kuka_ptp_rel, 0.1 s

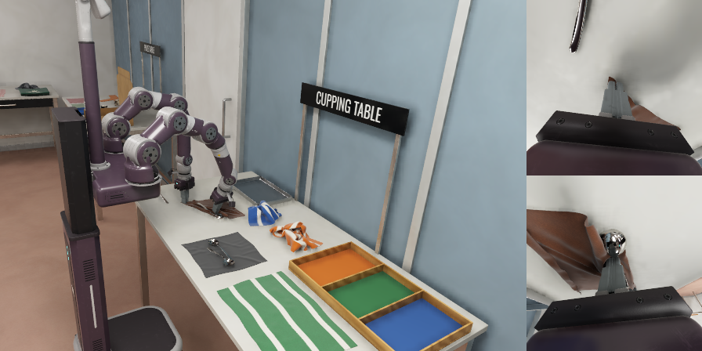R joints -14 54 47 54 48 35 -132, 452 4 27, -10 41 -90, -97 -23 0, 0. L joints 0 45 44 91 15 0 -86, 370 190 13, 0 0 -100, 94 33 0, 2. Torso joints 805. Base. Camera -324 -1560 885, 52 78 -36, 84 -53 6

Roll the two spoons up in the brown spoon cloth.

R: PTP_REL {A1 0.72, A2 0.40, A3 -0.62, A4 -0.18, A5 -1.24, A6 0.75, A7 0.17}
R: GRIP(4.5)
L: PTP_REL {A1 0.00, A2 0.07, A3 -0.12, A4 0.06, A5 -0.04, A6 -0.01, A7 0.04}
L: GRIP(0.0)
